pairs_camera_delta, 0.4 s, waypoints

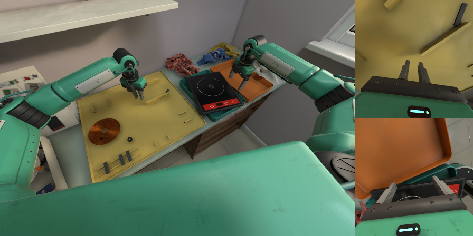R 349 -217 713, 0 55 83, 26 81 -53, 100. L -210 -116 647, 0 55 84, 97 22 -14, 24. Base. Camera 1360, 0 -55 -83

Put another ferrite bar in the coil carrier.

R: position x=+0 y=+0 z=+0 | L: position x=+121 y=-73 z=+61 rotation rx=+0.5 ry=+0.1 rz=+0.0 | base forward=+0 left=+0 turn_left=+0.0
